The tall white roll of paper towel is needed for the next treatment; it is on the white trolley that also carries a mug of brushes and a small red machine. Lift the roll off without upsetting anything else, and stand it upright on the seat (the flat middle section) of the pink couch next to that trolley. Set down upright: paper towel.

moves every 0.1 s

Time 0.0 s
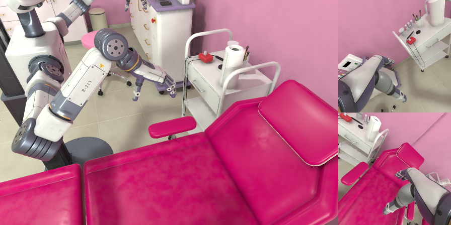C543 R485615392500600500594500534096t515488623i521606624m504606625r487607622l472604602e411618345 L446614601500600500406500466096t515512623i521394624m504394625r487393622l472396602e358614613

hold
B501500497
B502500488
B505500476
B507500465
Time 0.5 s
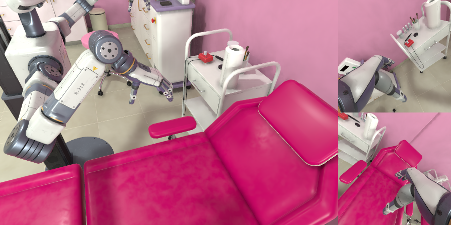C543 R482615386500600500596500530096t515488623i521606624m504606625r487607622l472604602e407618343 L453614597500600500404500470096t515512623i521394624m504394625r487393622l472396602e364614613

B510500455
B512501445
B514501436
B515501430
B516503426
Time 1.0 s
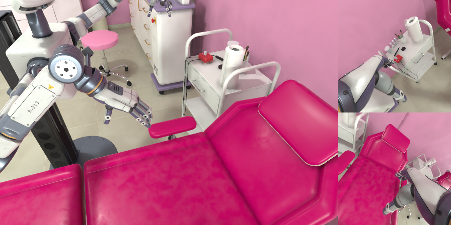C543 R468615363500600500600500510096t515488623i521606624m504606625r487607622l472604602e385618335 L482615575500600500400500490096t515512623i521394624m504394625r487393622l472396602e400614608

B516504423
B517505421
B516506424
B515507426
B513507431
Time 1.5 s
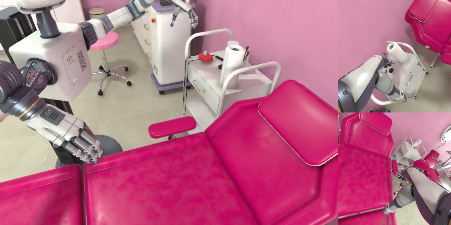C543 R438615335500600500598500478096t515488623i521606624m504606625r487607622l472604602e353618335 L517615532499600500402499522096t515512623i521394624m504394625r487393622l472396602e445614591

B512506436
B510506445
B508506455
B506505465
B504503476
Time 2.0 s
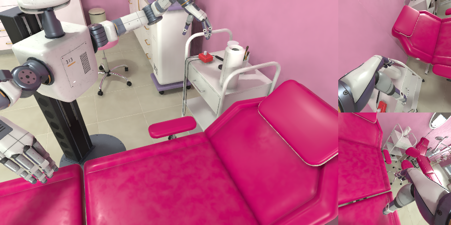C543 R416615326500600500592500461096t515488623i521606624m504606625r487607622l472604602e331618341 L529615506500600500408500539096t515512623i521394624m504394625r487393622l472396602e472614575

B502501488
hold
hold
hold
hold
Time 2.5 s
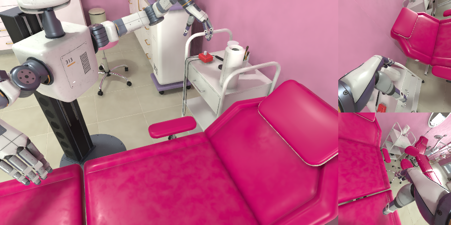C543 R415615325500600500592500460096t515488623i521606624m504606625r487607622l472604602e328618342 L530614504500600500408500540096t515512623i521394624m504394625r487393622l472396602e474614573

hold
hold
Lt500504499i500495498m500498499
Lt498512494i500491495m500491495r500495497l500498498
Lt501519489i500480487m500483489r500487492l499491494
Lt501518486i500481485m500482487r500483489l499487490
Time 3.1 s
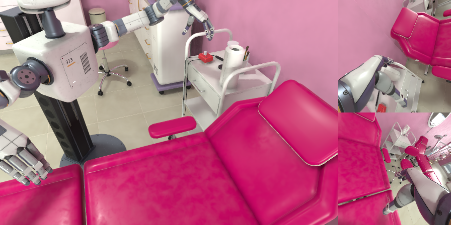C543 R415615325500600500592500460096t515488623i521606624m504606625r487607622l472604602e328618342 L530614504500600500408500540096t514524617i521385620m504385620r487388618l472394601e474614573

Lt502513489i500486488m500489491r500483488l497481483
Lt500506494i500493493m500491493l498487487
Lt499503497m500495496r500493494
Lr500497497l500497496
hold
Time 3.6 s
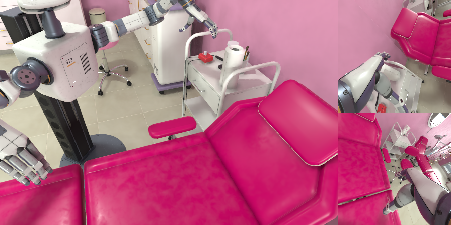C543 R415615325500600500592500460096t515488623i521606624m504606625r487607622l472604602e328618342 L530614504500600500408500540096t515536606i521370607m504370608r487369605l470376585e474614573

Le504507496
Le507514491
Le509517489
Le509517487
Le509516486
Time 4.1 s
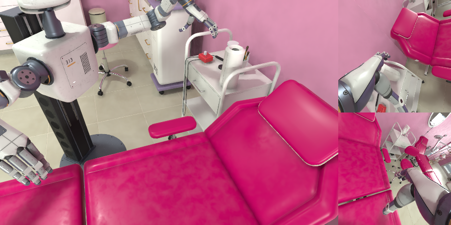C543 R415615325500600500592500460096t515488623i521606624m504606625r487607622l472604602e328618342 L530614504500600500408500540096t515537606i521370607m504370608r487369605l470376585e478621568

Le509517485
Re502503499 Le509517483
L501501501499499500500e506516487
L503505505493496499500e497514505
L506510510487493498500e486512524
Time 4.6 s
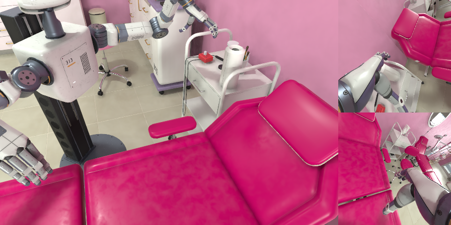C543 R415615325500600500592500460096t515488623i521606624m504606625r487607622l472604602e328618342 L530615504501600496407502537096t515537606i521370607m504370608r487369605l470376585e480629564

L507514516484491498500e480514532
L508516518484490498500e476516533
Re501502499 L511518518484490498500
L513518518484491498500
L514520519483491498500
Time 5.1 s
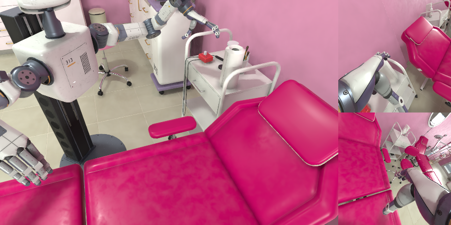C543 R415615325500600500592500460096t515488623i521606624m504606625r487607622l472604602e328618342 L536624512508594468403514519096t515537606i521370607m504370608r487369605l470376585e468637580

L515520518483491497500
L514519517484490497500
L513518516484490498500e472502522
Re500500500 L514517517484491498500e474500519
L516518517484491498500
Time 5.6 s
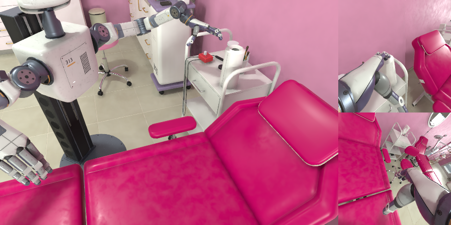C543 R415615325500600500592500460096t515488623i521606624m504606625r487607622l472604602e329618342 L543632520518582446402521499096t515537606i521370607m504370608r487369605l470376585e452639593

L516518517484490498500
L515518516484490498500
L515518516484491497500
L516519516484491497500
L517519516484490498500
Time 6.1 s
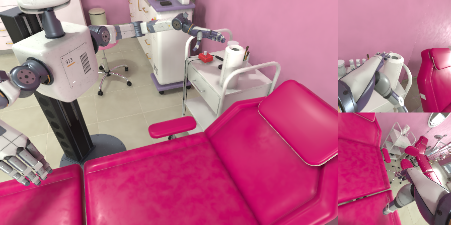C543 R415615325500600500592500460096t515488623i521606624m504606625r487607622l472604602e328618342 L552641529534560428406522474096t515537606i521370607m504370608r487369605l470376585e444647596

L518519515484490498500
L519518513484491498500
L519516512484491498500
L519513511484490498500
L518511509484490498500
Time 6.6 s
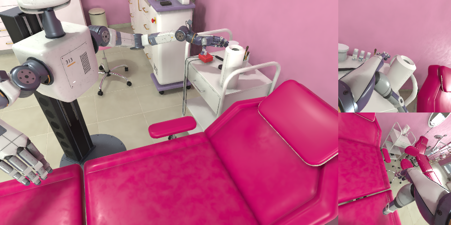C543 R415615325500600500592500460096t515488623i521606624m504606625r487607622l472604602e328618342 L561648535547538421412515455096t515537606i521370607m504370608r487369605l470376585e444664588

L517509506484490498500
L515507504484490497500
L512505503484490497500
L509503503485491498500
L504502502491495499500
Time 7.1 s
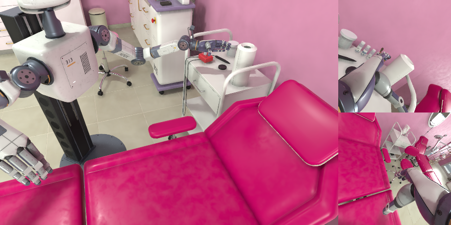C543 R415615325500600500592500460096t515488623i521606624m504606625r487607622l472604602e328618342 L570651539564510424423502436096t515537606i521370607m504370608r487369605l470376585e446681572

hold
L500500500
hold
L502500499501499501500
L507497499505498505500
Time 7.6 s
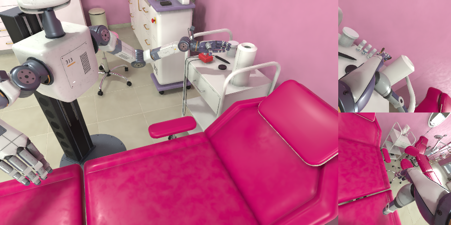C543 R415615325500600500592500460096t515488623i521606624m504606625r487607622l472604602e328618342 L571651539565509425424500435096t515537606i521370607m504370608r487369605l470376585e446682570

L513494499509496508500
L517492500512494510500
L519492499512492511500
L522490498510490510500
L523491497508489509500
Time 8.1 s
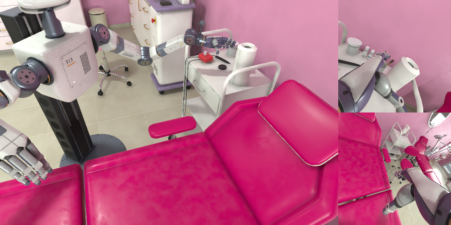C543 R414615325500600500592500460096t515488623i521606624m504606625r487607622l472604602e328618342 L580648539570533436433500426096t515537606i521370607m504370608r487369605l470376585e459675566

L521494497504490505500
L519493493502492502500e518480497
L518496493501493500500e513461523
L515496493500493499500e510448533
L511502497499493500500e508447529
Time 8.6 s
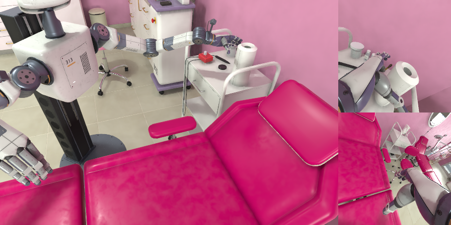C543 R414615325500600500592500460096t515488623i521606624m504606625r487607622l472604602e329619342 L590646536577539449444501417096t515537606i521370607m504370608r487369605l470376585e468659569

Re498498501 L509506499500494501500e508451520
L509507500500494501500e508457511
L508506500500493500500e510461503
L508506499500492501500e512462496
L509507498500491501500e513468489
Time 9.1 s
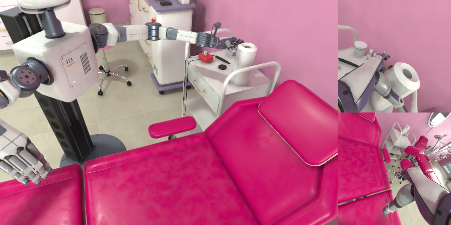C543 R414615325500600500592500460096t515488623i521606624m504606625r487607622l472604602e329618342 L595648536583539459456500410096t515537606i521370607m504370608r487369605l470376585e473636573

L509505496500491500500e514479484
L510505495501493500500e512491483
L510505495t500497503i500504503m500504503r500504503l501504504
L509505496t500495505i500506505m500505505r500506505l502505506
L508504496m500505504
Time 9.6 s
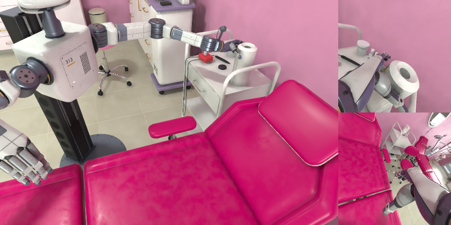C543 R415615325500600500592500460096t515488623i521606624m504606625r487607622l472604602e329619341 L601651534586539468465500406096t515534609i521373610m504373611r487372607l471381590e479631566

L505502497t500496503i500505504m500505504r500505504l500501501
Lt500497502i500504503m500505503r500504503
Lt500497503m500503503
Lt500497502
Li500502501m500501500r500505504l501504504
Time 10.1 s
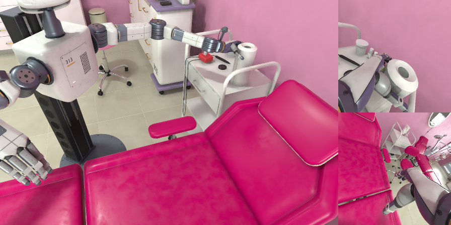C543 R415615325500600500592500460096t515488623i521606624m504606625r487607622l472604602e329619341 L602651534586539468465500406096t515528614i521379614m504378616r487378612l471382591e480632564

Lt500497502i500507506m500508506r500508506l501507506
Lt500490506i500511507m500512508r500512508l500511509
Lt500489507i500512508m500512508r500512506l500511508
Lt500491505i500513506m500513504r500513504l500510506
Lt500503498i500513504m500513502r500512502l501511506
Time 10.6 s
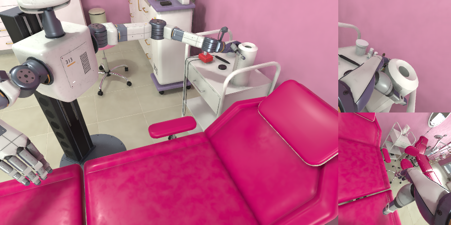C543 R415615325500600500592500460096t515488623i521606624m504606625r487607622l472604602e329619341 L602651534586539468465500406096t515518620i521395625m504395625r488397621l472398603e480632564

Lt500509494i500510502m500511501r500513501l500507504
Lt500500499i500498499m500500501r500503500l500502501
Lt500485506i500498499m500498500
Lt501477508i500501500m500499500
Li500506501m500503500
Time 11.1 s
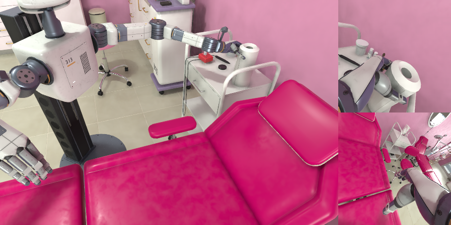C543 R414615325500600500592500460096t515488623i521606624m504606625r487607622l472604602e329619341 L602651534586539468465500406096t515515621i521402627m504400626r487402622l473405607e480632565

Lt500487504i500508502
Lt499483505i500513500m500508500r500506500l499502501
Lr500507500
Li500512500m500506500r500506500l500502501
Lt499487503i500511500
L500501500500500500500t500495501i500504501m500501500r500499500
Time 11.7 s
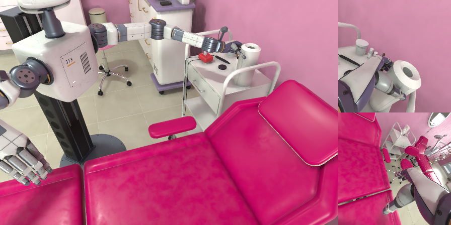C543 R414615325500600500592500460096t515488623i521606624m504606625r487607622l472604602e329619341 L602651534586539467465500406086t515509624i521407626m504407626r488409622l473407608e480632565

Lt500502500i500499501m500499500r500497500l500499499
Lt500504499m500496500r500494500l500497499
Lt500506498i500495500m500494500r500493500l499495498
Lt500511494i500486494m500481495r500482496l499481489
Lt500517491i500471484m500471487r500471487l498473480
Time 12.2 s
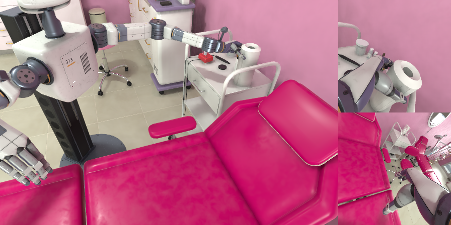C543 R415615325500600500592500460096t515488623i521606624m504606625r487607622l472604602e329619341 L602651534586539467465500406096t516515622i521400626m504398625r487398621l472401605e479632565

L500499500t499521485i500474484m500472484r500471483l497474478
Li500484489r500482487
Li500491493m500492494
Lt500506494
Lm500499499
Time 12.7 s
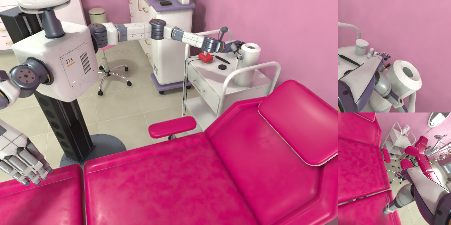C543 R415615325500600500592500460096t515488623i521606624m504606625r487607622l472604602e329619341 L602651534586539467465500406096t515536607i521371608m504370609r487369604l469375583e479632565

hold
L501501499500497500500e503495496
Re498497501 L502501497499494499500e506490490
L503502495498490496500e509486483
L503503494498487494500e512486476
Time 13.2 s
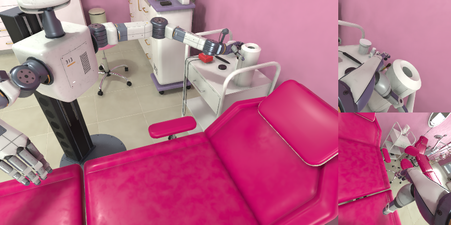C543 R414615325500600500592500460096t515488623i521606624m504606625r487607622l472604602e328618342 L603652533591535476475500403096t515536606i521370607m504370608r487369604l469375583e482628561

L504503493499486492500e513489470
L504503492499487491500t500497503i500505504m500504503r500503503l501503504e512494467
L504502493499489492500t500495505i500506505m500505505r500505505l502504505e509498471
L503501496499492494500m500505504l502504505e506501478
L501501498i500501500m500501500r500503503e503501488
